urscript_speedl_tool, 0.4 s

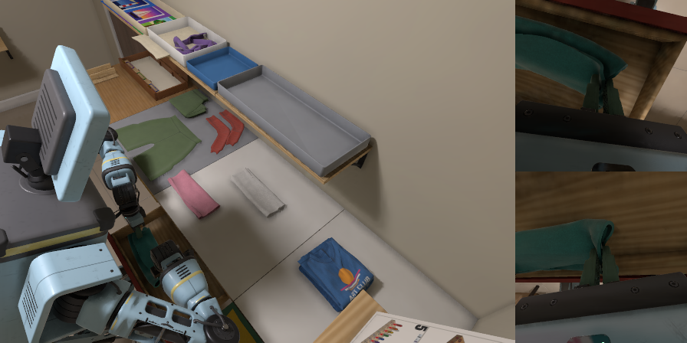R -305 1069 425, -23 97 8, 62 21 -76, 6. L -442 1070 590, 4 97 -23, -64 20 74, 8. Base. Camera 1831, 3 75 66, 100 -3 0

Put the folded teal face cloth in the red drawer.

speedl(in_tool([-0.010, 0.012, 0.039, -0.03, 0.08, -0.02]), a=5) # right
rq_move(245) # right
speedl(in_tool([0.014, 0.006, 0.039, -0.01, -0.08, 0.01]), a=5) # left
rq_move(245) # left
set_base([0.000, 0.000, 0.000])
